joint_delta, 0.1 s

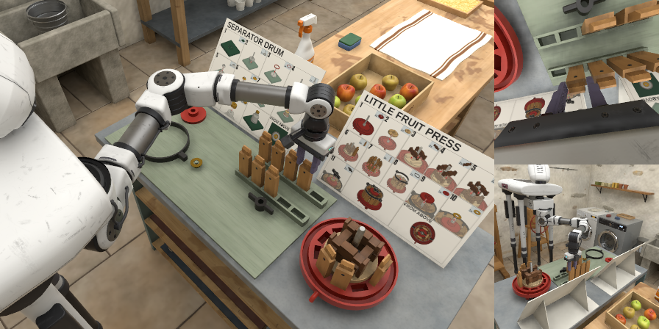R joints -32 95 88 90 85 92 122, 781 -127 130, 0 0 -100, 0 100 0, 37. Torso joints 682. Base. Camera 157 -489 931, 48 45 -75, 70 -71 2

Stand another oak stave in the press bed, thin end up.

R500500500500500500500463 B500500500
